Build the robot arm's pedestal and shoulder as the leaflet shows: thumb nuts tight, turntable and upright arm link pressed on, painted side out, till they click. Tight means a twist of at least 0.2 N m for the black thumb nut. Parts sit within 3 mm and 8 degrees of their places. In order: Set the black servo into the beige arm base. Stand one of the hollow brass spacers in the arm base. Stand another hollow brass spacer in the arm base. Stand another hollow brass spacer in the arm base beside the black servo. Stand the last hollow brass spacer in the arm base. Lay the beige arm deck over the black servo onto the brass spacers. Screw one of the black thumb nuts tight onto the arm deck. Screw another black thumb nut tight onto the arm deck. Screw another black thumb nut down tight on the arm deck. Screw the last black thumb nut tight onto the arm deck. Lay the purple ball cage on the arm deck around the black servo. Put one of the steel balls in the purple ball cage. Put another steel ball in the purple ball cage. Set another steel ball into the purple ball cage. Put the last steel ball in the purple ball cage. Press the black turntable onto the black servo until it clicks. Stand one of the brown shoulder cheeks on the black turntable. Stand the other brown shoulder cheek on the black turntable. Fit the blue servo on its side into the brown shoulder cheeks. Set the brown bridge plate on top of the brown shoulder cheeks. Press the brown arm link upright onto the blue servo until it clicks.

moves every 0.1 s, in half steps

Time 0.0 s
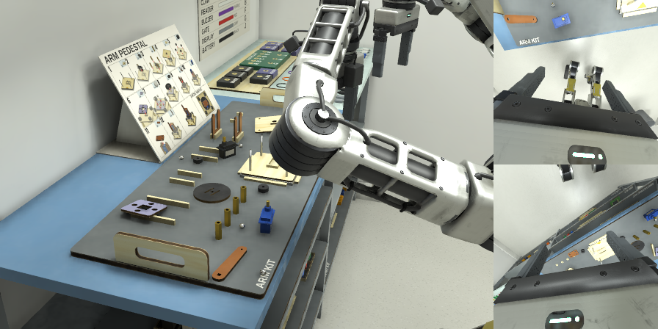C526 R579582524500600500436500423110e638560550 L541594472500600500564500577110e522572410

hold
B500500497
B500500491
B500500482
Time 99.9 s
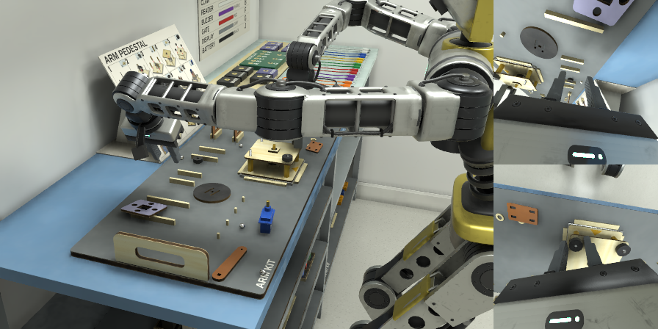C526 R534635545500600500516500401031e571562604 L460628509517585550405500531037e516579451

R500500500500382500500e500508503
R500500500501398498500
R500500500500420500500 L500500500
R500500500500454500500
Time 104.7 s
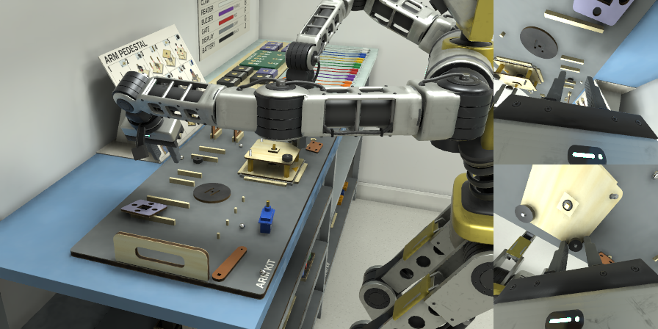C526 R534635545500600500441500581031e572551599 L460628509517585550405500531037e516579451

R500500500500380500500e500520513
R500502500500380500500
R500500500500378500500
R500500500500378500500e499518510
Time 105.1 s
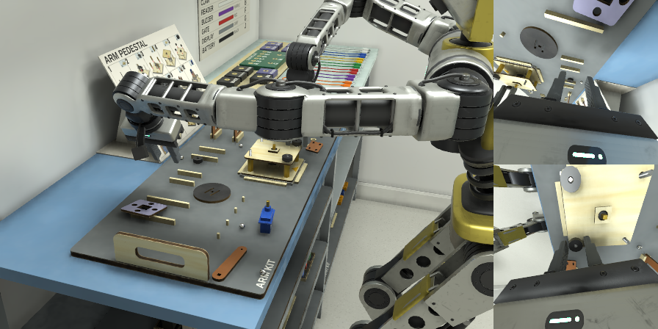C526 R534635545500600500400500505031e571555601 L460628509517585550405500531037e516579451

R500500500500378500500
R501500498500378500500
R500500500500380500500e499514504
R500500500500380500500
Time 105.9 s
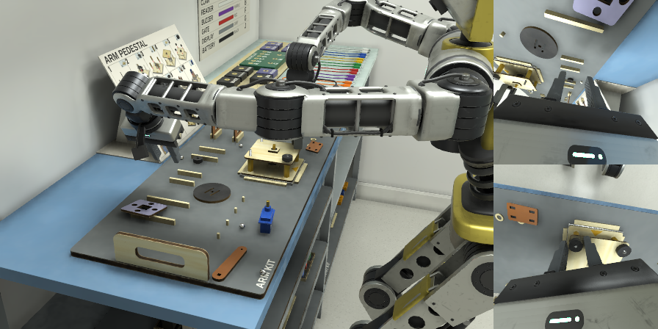C526 R534635545500600500516500401031e571562604 L460628509517585550405500531037e516579451

R500498500500382500500
R500500500500398500500
R500500500500422500500
R500500500500456500500
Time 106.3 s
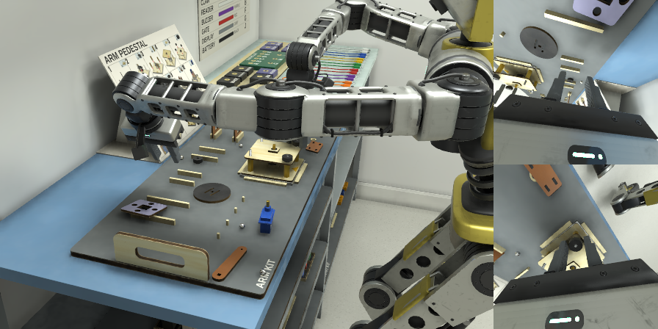C526 R534635545500600500571500430031e571565605 L460628509517585550405500531037e516579451

R500500500500484500500
hold
hold
R500500500500530500483
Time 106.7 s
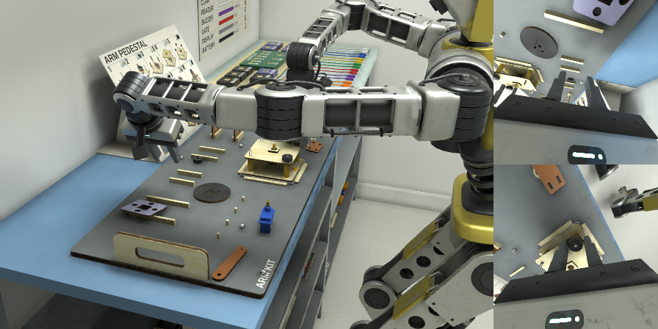C526 R534635545500600500575500433030e571565605 L460628509517585550405500531037e516579451

R500500500500564500500e500486494
R500500500500592500500
R500500500500610500500
R500500500500620500500
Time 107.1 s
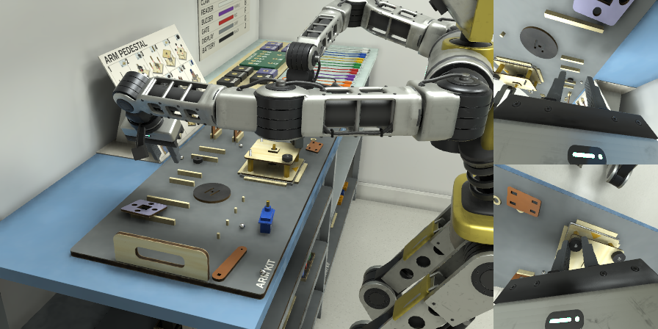C526 R534635545500600500513500401022e571563604 L460628509517585550405500531037e516579451

R500500500500622500500e501484496
R500500500500622500500
R500500500500622500500
R500500500500622500500e501482493
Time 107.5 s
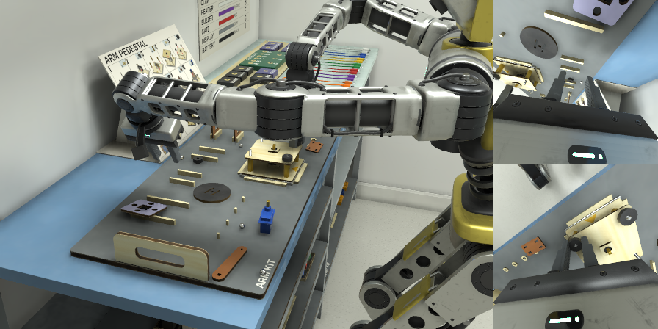C526 R534635545500600500431500428022e571560603 L460628509517585550405500531037e516579451

R500500500500622500500
R500500500500620500500
R500500500500620500500
R500500500500622500500e501480490
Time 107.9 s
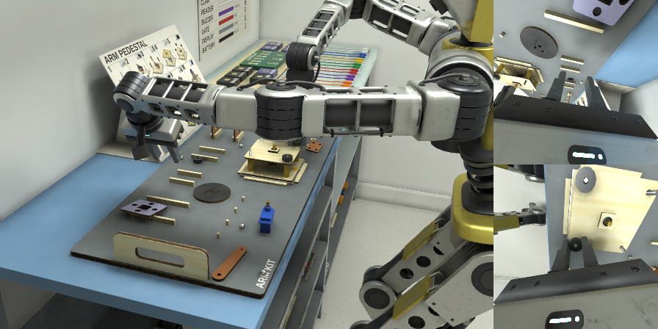C526 R534635545500600500400500508022e571557602 L460628509517585550405500531037e516579451

R500500500500622500500
R500500500500622500500
R500500500500622500500e502476486
R500502500500622500500
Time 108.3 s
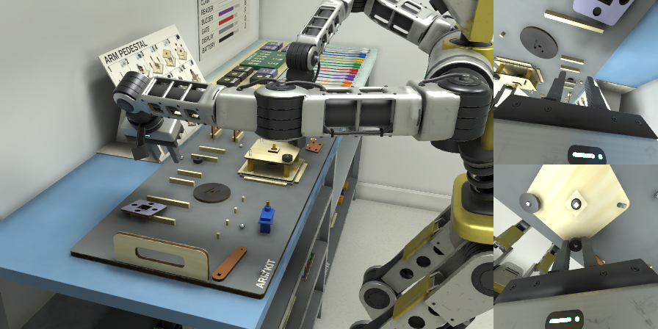C526 R534635545500600500444500583022e571552599 L460628509517585550405500531037e516579451

R500502500500622500500
R500502500500622500500
R500502500500620500500e501472480
R500502500500620500500
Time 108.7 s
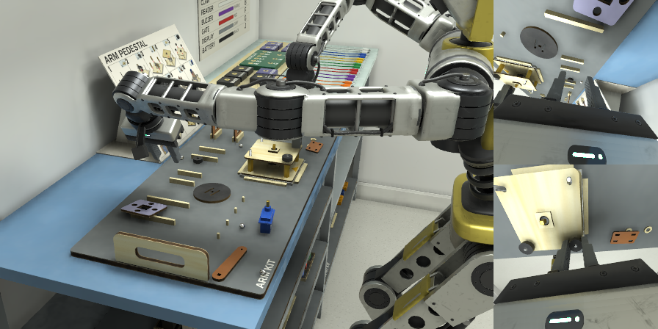C526 R534635545500600500529500596022e572547596 L460628509517585550405500531037e516579451

R500502500500622500500
R500502500500622500500
R500502500500622500500
R500502500500622500500
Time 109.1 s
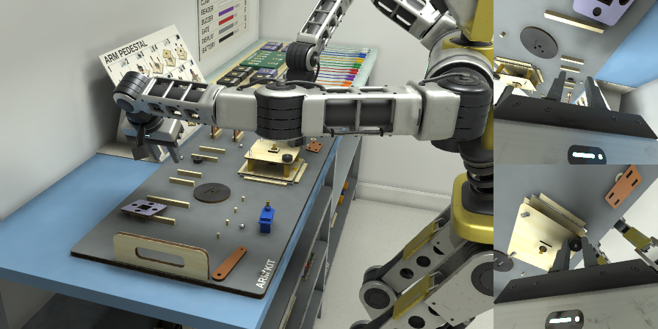C526 R534635545500600499593500537022e573541591 L460628509517585550405500531037e516579451

R500502500500618500500e506468463
R500502500501602498500
R502502501501574498515
R502502501500514500509
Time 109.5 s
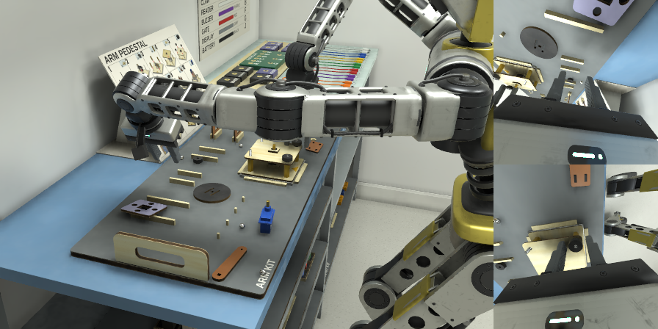C526 R534636545500600500597500474037e574535585 L460628509517585550405500531037e516579451

R500500500500456500500
R500498500500412500500
R498500499500388500500
R500500500500380500500
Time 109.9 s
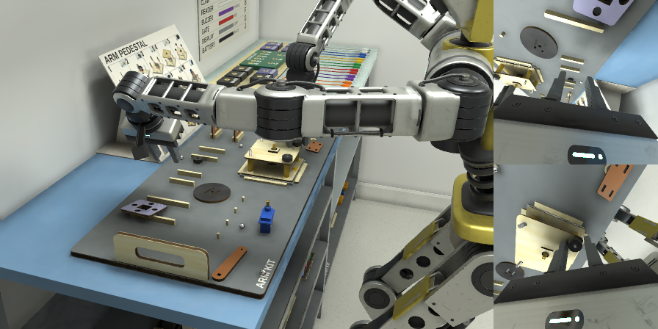C526 R534635545500600500592500540031e573539589 L460628509517585550405500531037e516579451

R499500502500380500500
R500500500500380500500
R498500499500378500500
R498500499500378500500e497524519
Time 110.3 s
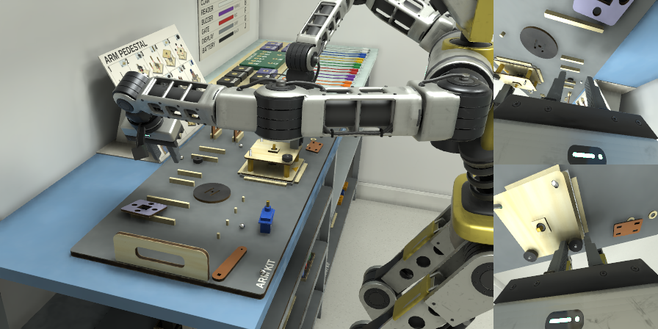C526 R534635545500600500527500596031e572546595 L460628509517585550405500531037e516579451

R500500500500378500500
R500500500500378500500
R500500500500380500500
R500500500500380500500e500520513
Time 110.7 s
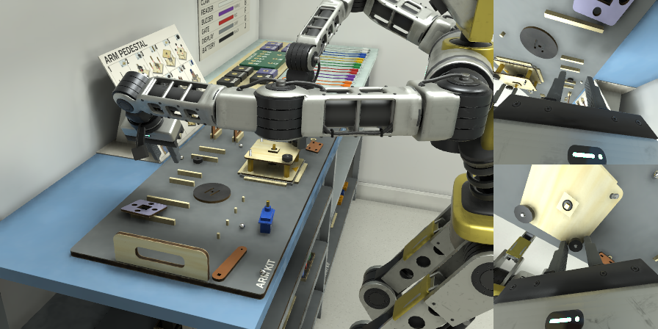C526 R534635545500600500442500581031e571552599 L460628509517585550405500531037e516579451

R500500500500378500500
R500500500498378499500
R500500500498378499500e499518510
R500500500500380500500
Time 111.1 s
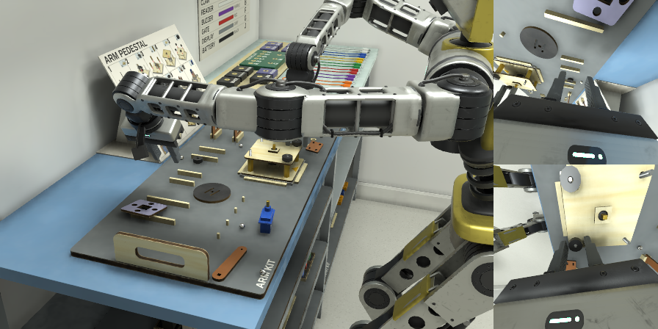C526 R534635545500600500400500505031e571556601 L460628509517585550405500531037e516579451

R500500500500378500500
R500502500500378500500
R500502500500378500500e497514503
R500500500500380500500
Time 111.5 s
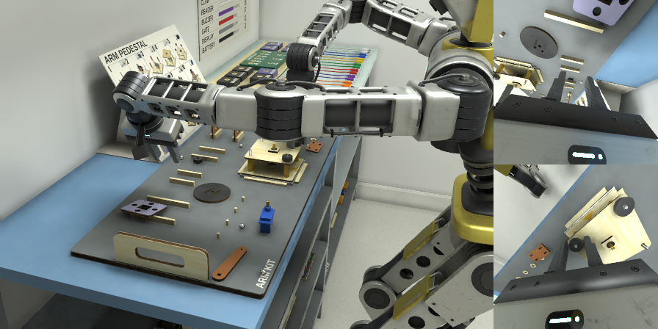C526 R534635545500600500425500433031e571560603 L460628509517585550405500531037e516579451

R500500500500380500500
R500500500500378500500
R500500500500378500500e499508502
R500500500500378500500
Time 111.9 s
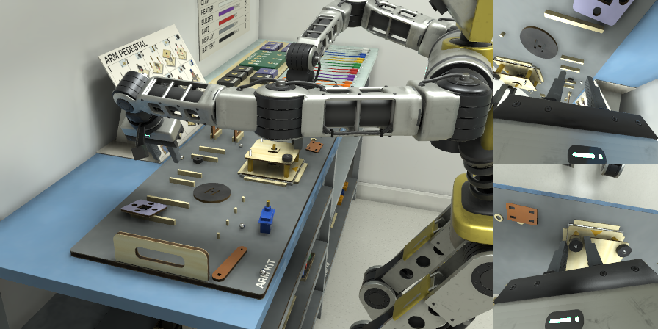C526 R534635545500600500516500401031e571563604 L460628509517585550405500531037e516579451

R500500500500382500500
R500500500500398500500
R500500500500422500500
R500500500500456500500
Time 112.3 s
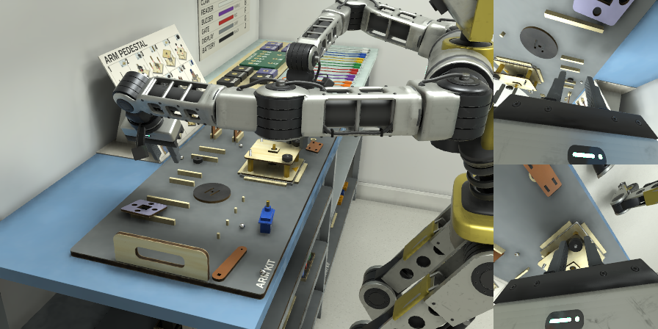C526 R534635545500600499574500433031e571565605 L460628509517585550405500531037e516579451

R500500500500484500500
hold
hold
R500500500502530501483
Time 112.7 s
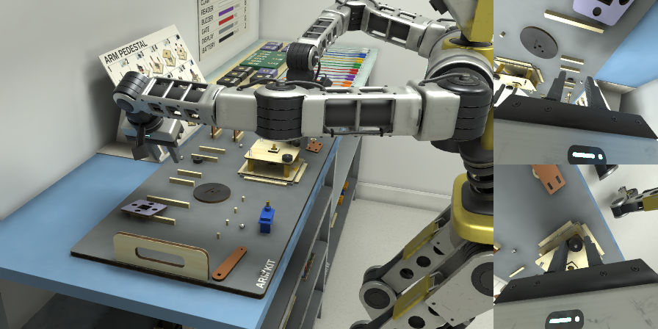C526 R534635545500600499576500435031e571565605 L460628509517585550405500531037e516579451

R500500500500564500500e500486494
R500500500500592500500
R500500500500610500500
R500500500500620500500
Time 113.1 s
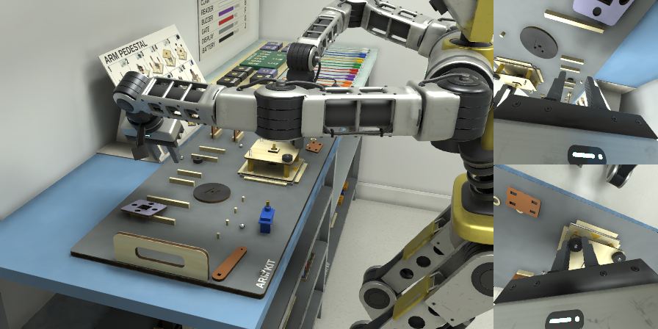C526 R534635545500600500513500401023e571563604 L460628509517585550405500531037e516579451

R500500500500622500500e500486494
R500500500500622500500
R500500500500622500500
R500500500500622500500e499484492
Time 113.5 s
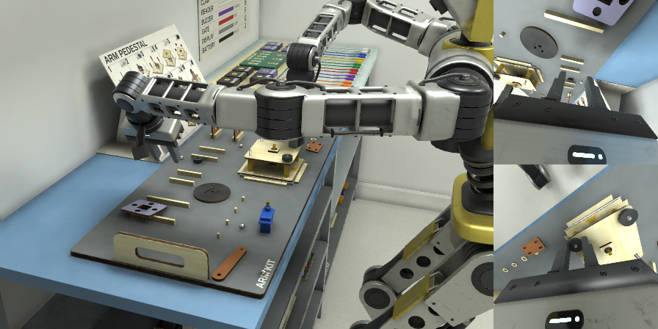C526 R534635545500600500431500428023e571560603 L460628509517585550405500531037e516579451

R500500500500620500500
R500500500500620500500
R500500500500622500500e501480490
R500500500500622500500
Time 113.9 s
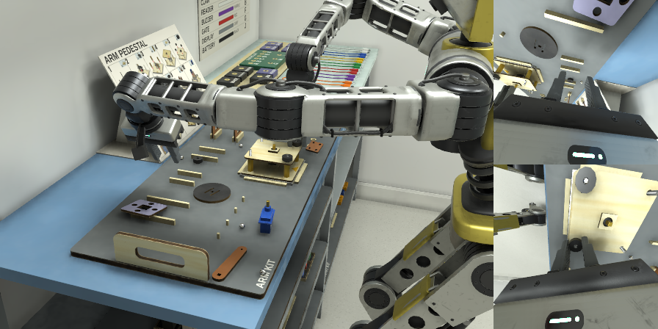C526 R534635545500600500400500508023e571557602 L460628509517585550405500531037e516579451

R500500500500622500500
R500500500500622500500
R500500500500622500500e502476489
R500500500500622500500
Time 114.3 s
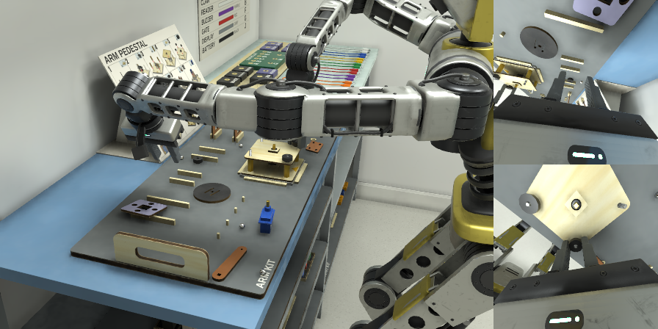C526 R534635545500600500444500583023e571553600 L460628509517585550405500531037e516579451

R500500500500620500500
R500500500500620500500
R500500500500622500500e503472481
R500500500500622500500
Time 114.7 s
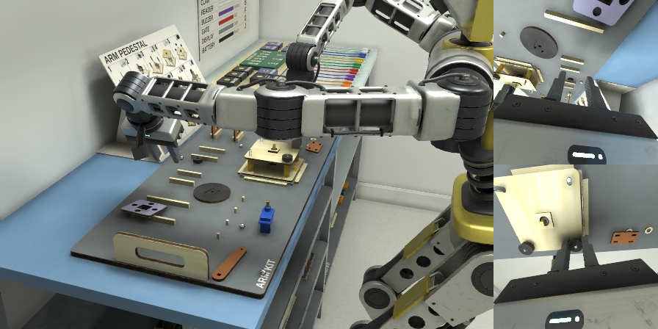C526 R534636545500600500529500596023e572548597 L460628509517585550405500531037e516579451

R500500500500622500500
R500500500500622500500
R500500500500622500500
R500500500500622500500e503466466
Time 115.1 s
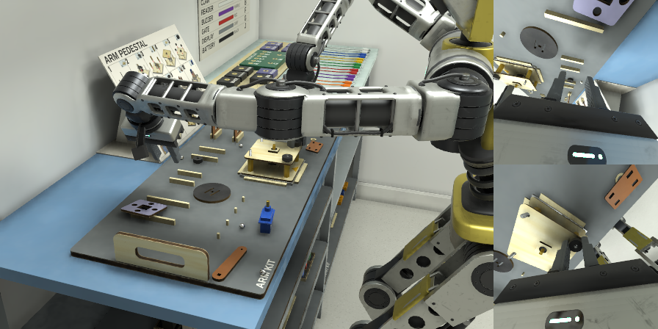C526 R534636545500600500593500537023e572542592 L460628509517585550405500531037e516579451

R500500500501618498500
R500500500501602498500
R500500500500574500515
R500500500500516500509
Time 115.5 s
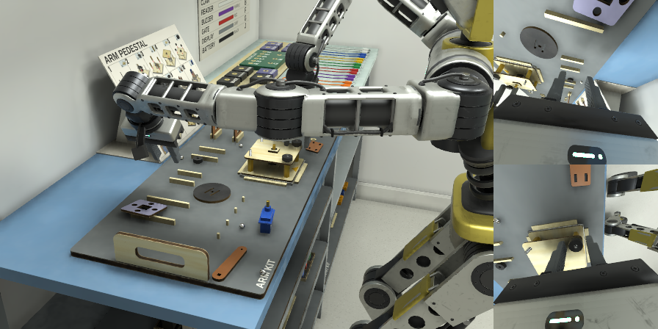C526 R534636545500600500597500474034e573536586 L460628509517585550405500531037e516579451

R500500500500456500500
R500500500500412500500
R502500501500392500500
R500500500500384500500
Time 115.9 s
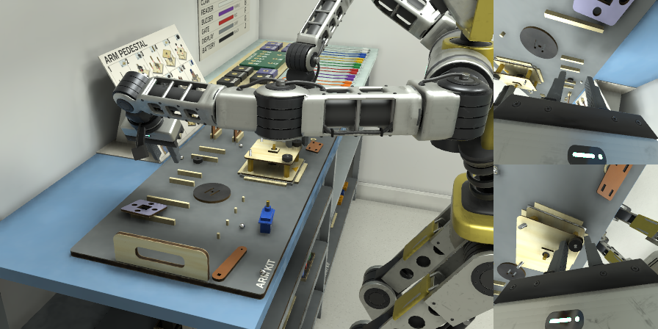C526 R534636545500600500596500528032e573540590 L460628509517585550405500531037e516579451

R500502500500380500500
R499500502500380500500
R500500500500382500500
R500500500500382500500
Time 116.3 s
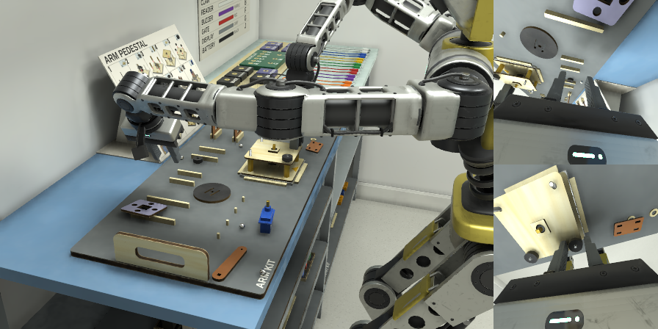C526 R534636545500600500530500595032e572547596 L460628509517585550405500531037e516579451

R500500500500380500500e500520516
R500500500500380500500
R500500500500380500500
R500500500500382500500
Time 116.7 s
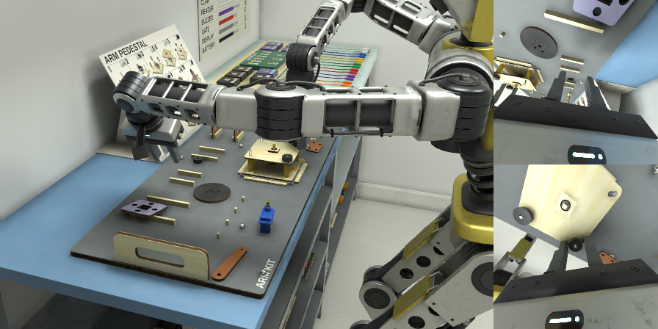C526 R534636545500600500445500584032e571552599 L460628509517585550405500531037e516579451

R500500500500382500500
R500500500500380500500e499516507
R500502500500380500500
R498500499500382500500
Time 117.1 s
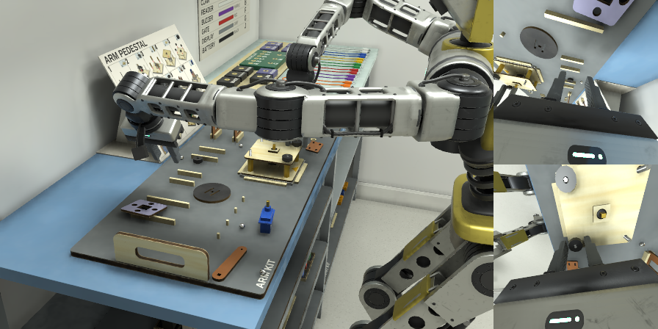C526 R534636545500600500401500512032e571556601 L460628509517585550405500531037e516579451

R500500500500382500500
R500500500500382500500e499514507
R500502500500380500500
R500500500500380500500
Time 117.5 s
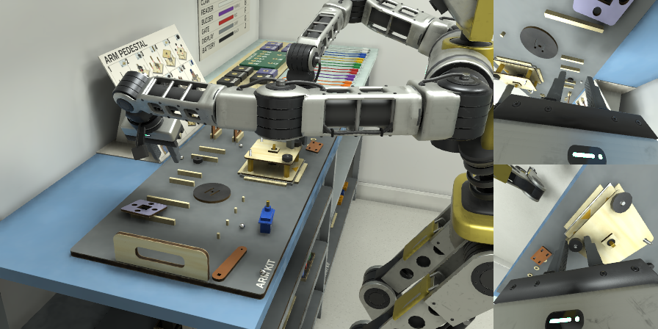C526 R534636545499600500427500431032e571560603 L460628509517585550405500531037e516579451

R500500500501384498500
R500500500500400500500e500508503
R500500500500428500483
R500500500500486500500
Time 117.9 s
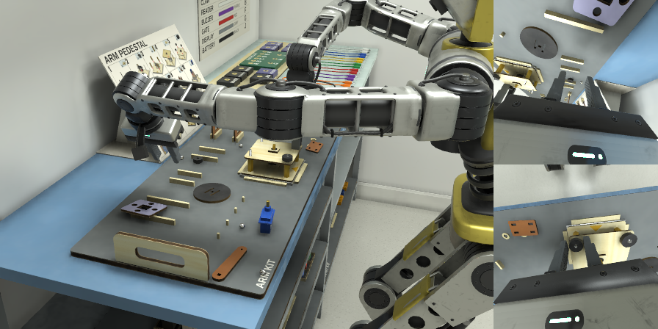C526 R534636545500600500479500402030e571562604 L460628509517585550405500531037e516579451

R500500500500544500500
R500500500500586500500
R500500500500610500500e499484492
R500500500500618500500
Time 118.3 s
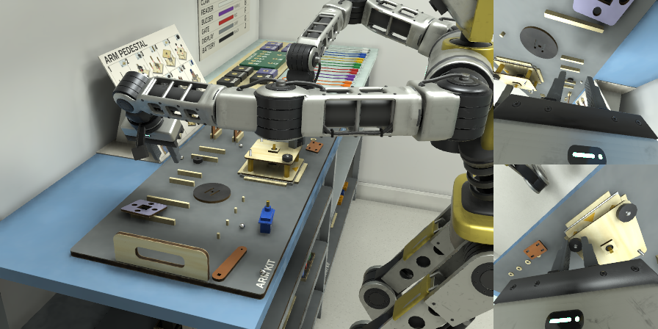C526 R534636545500600500425500434022e571560603 L460628509517585550405500531037e516579451

R500500500500620500490
R500500500500620500500e499482492
R500500500500620500500
R500500500500620500500
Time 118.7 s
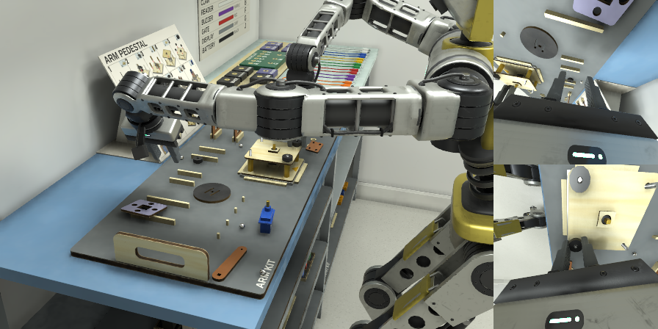C526 R534636545500600500400500504022e571557602 L460628509517585550405500531037e516579451

R500500500500620500500e501480490
R500500500500620500500
R500500500500620500500
R500500500500620500500e504478490
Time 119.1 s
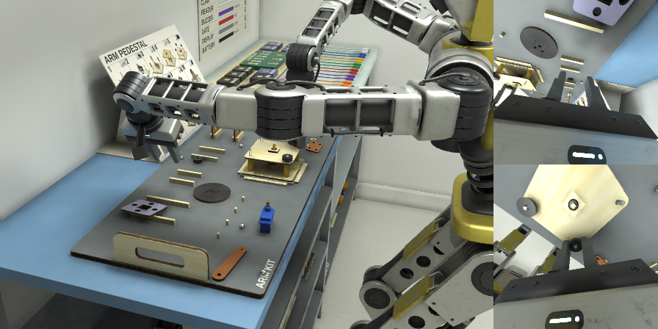C526 R534636545500600500440500580022e571553600 L460628509517585550405500531037e516579451

R500500500500618500500
R500500500500610500500
R500500500500598500500
R500500500500580500500e502478486
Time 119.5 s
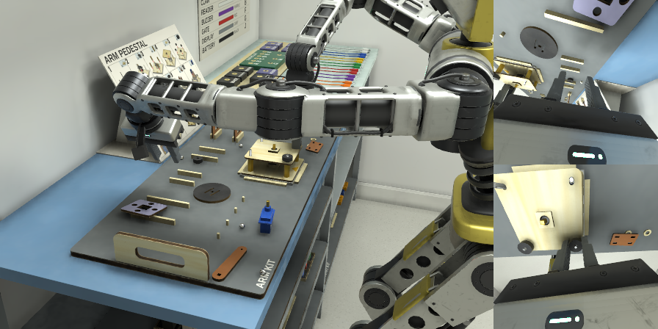C526 R534636545500600500522500598022e572549597 L460628509517585550405500531037e516579451

R500500500500560500500
R500500500500534500500
R500500500500514500500
hold
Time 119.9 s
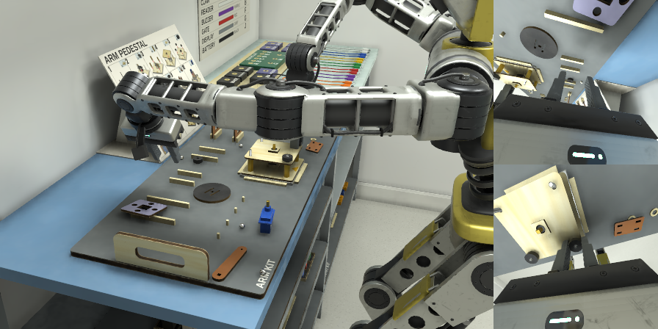C526 R534636545500600500541500591022e572546596 L460628509517585550405500531037e516579451

hold
R500500500500538500500
R500500500500574500500
R500500500500592500500
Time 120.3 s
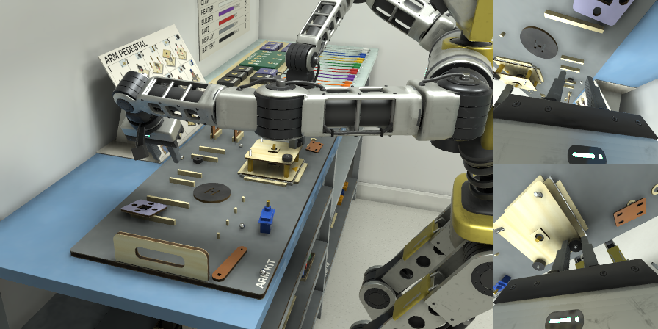C526 R534636545500600500568500573023e572545595 L460628509517585550405500531037e516579451

R500500500500596500500
R500500500500588500490
R500500500500570500500
R500500500501540498500
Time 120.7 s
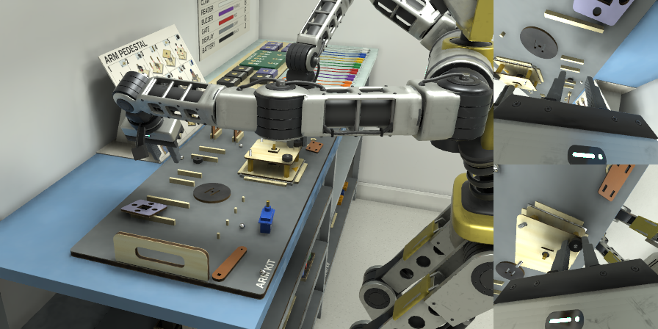C526 R534636545500600500597500526024e572541591 L460628509517585550405500531037e516579451

R500500500501516498514
R500500500500502500513
hold
hold
R500498500500500500500
